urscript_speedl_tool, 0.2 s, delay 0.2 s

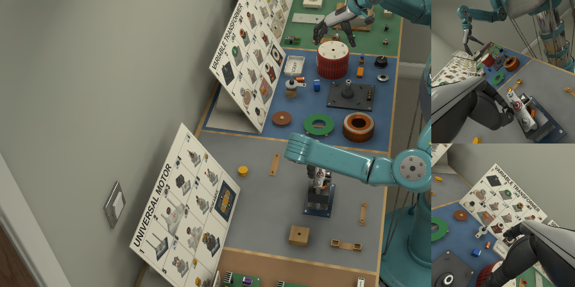R 271 1231 1597, 0 100 0, -97 0 26, 96, tips 15 -12 123, 21 106 124, 4 106 125. L 145 1299 1114, 2 100 0, -25 0 -97, 5, tips 15 -33 124, 15 -60 125, 7 -45 63. Base. Camera 2280, -7 72 69, 100 10 0

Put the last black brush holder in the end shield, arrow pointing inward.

speedl(in_tool([0.000, 0.000, 0.000, 0.00, 0.00, 0.00]), a=5) # right
rq_move(0) # right
set_thumb([0.000, 0.000, 0.000]) # right
set_index([0.000, 0.000, 0.000]) # right
set_middle([0.000, 0.000, 0.000]) # right
speedl(in_tool([0.000, 0.000, 0.014, 0.00, 0.00, 0.00]), a=5) # left
rq_move(255) # left
set_thumb([0.000, 0.000, 0.000]) # left
set_index([0.000, 0.000, 0.000]) # left
set_middle([0.000, 0.000, 0.000]) # left
set_base([0.000, 0.000, 0.00])
